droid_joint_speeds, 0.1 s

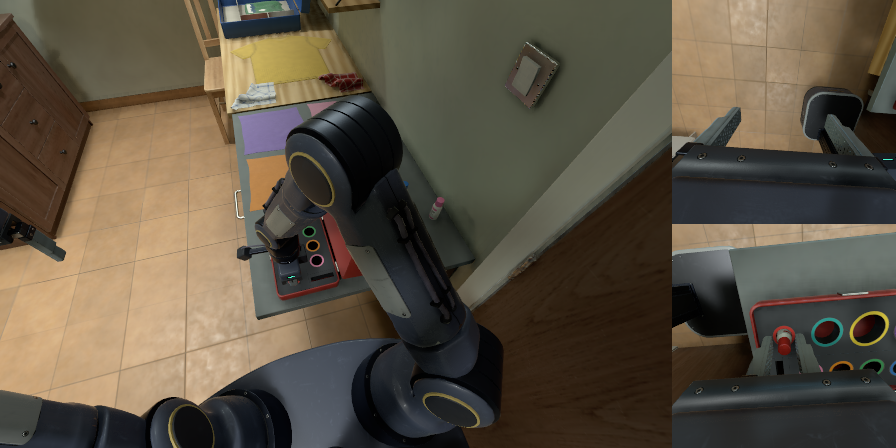R joints -46 54 -19 108 -3 30 -55, 382 8 840, 0 0 -100, 100 1 0, 29. L joints 20 15 -6 82 -17 75 -23, 419 460 1073, 0 0 -100, 0 -100 0, 110. Torso joints 530. Base. Head -15 55. Camera 42 -17 1533, 55 -15 -82, -26 -97 0

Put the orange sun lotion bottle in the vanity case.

[-0.13, -0.38, -0.05, 0.01, -0.05, 0.38, 0.04, 0.74, 0.00, 0.00, 0.00, 0.00, 0.00, 0.00, 0.00, 0.00, 0.000, 0.000, 0.000, 0.00, 0.00, 0.00]
